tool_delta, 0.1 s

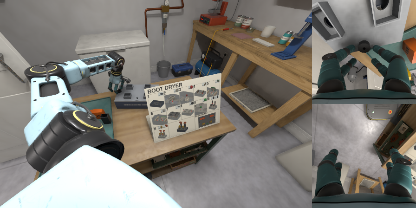R 414 289 -9, 0 100 0, -74 0 67, 112, tips 19 -66 131, 19 66 131, -19 66 131, -19 -66 131. L -265 502 585, -25 96 8, -30 0 -95, 38, tips 18 27 131, 19 -27 131, -19 -27 131, -19 27 131. Base. Head 42 48. Camera 603, 0 75 67, 100 0 0

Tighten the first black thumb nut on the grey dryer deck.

R500500500 L500503496494500477499t500500500i500500500m500500500r500500500 B500500500
